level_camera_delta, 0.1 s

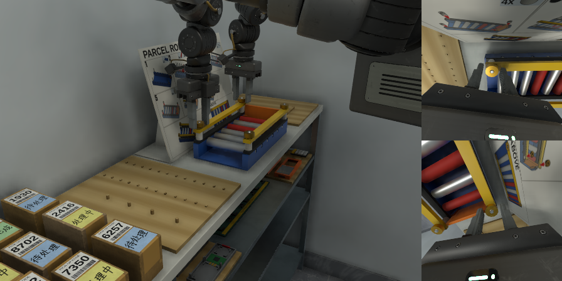R 101 324 1150, 0 100 0, -79 0 61, 36. L -32 323 912, 0 100 0, 68 0 73, 36. Camera 1247, 0 38 92, 100 0 0

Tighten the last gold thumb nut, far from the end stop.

R500500500500500500500 L500500500500501500500
